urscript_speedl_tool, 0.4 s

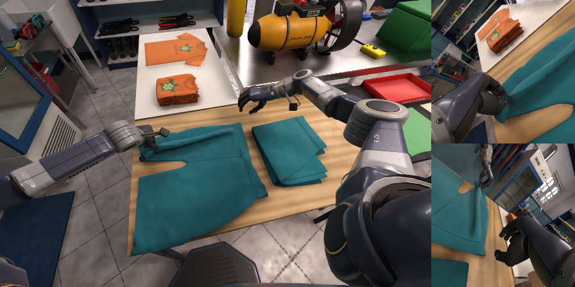R 131 536 566, -37 92 12, -92 -38 5, 31, tips 15 24 124, 21 70 125, 4 70 125, -13 70 122, -28 73 109. L -252 569 400, 0 100 0, 17 0 -98, 0, tips 17 -45 122, 20 -59 126, 4 -53 124, -12 -50 122, -27 -52 109. Base. Camera 1440, 0 81 59, 100 1 0

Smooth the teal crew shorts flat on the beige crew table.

speedl(in_tool([0.000, 0.000, 0.000, 0.00, 0.00, 0.00]), a=5) # right
rq_move(173) # right
set_thumb([0.000, 0.000, 0.000]) # right
set_index([0.000, 0.000, 0.000]) # right
set_middle([0.000, 0.000, 0.000]) # right
set_ring([0.000, 0.000, 0.000]) # right
set_little([0.000, 0.000, 0.000]) # right
speedl(in_tool([-0.008, -0.059, 0.044, 0.00, 0.00, 0.00]), a=5) # left
rq_move(255) # left
set_thumb([0.000, 0.000, 0.000]) # left
set_index([0.000, 0.000, 0.000]) # left
set_middle([0.000, 0.000, 0.000]) # left
set_ring([0.000, 0.000, 0.000]) # left
set_little([0.000, 0.000, 0.000]) # left
set_base([0.000, 0.000, 0.000])
